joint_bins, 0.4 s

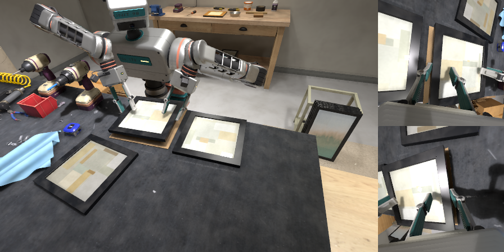R joints 149 0 -107 96 -75 64 -117, 497 144 62, 16 31 -94, 14 -95 -29, 54. L joints 61 82 -10 132 -110 109 16, 474 357 67, 35 -32 -88, -3 -94 34, 54. Torso joints 159. Camera 1041 682 570, -68 -30 -67, -36 93 -5

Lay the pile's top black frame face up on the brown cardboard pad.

124 128 123 135 121 118 137 121 81 145 154 133 142 95 134 122 128
